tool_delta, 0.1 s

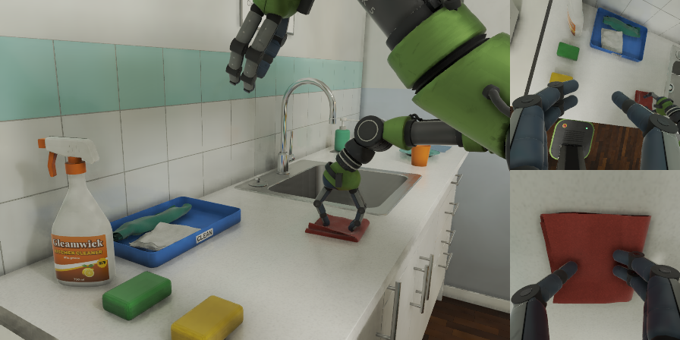R 211 361 947, 1 100 0, 93 -1 -36, 46, tips 0 -32 145, 12 32 146, -12 31 146. L -3 1 590, -32 88 35, 41 -21 89, 44, tips 0 31 145, 12 -30 147, -12 -30 147. Base. Camera 381, 0 24 97, 100 -1 0

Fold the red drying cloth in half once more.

R499502503499500476501t500499500i500500500m500501500 L500500500500500500501t500500500i500500500m500500500 B500500500
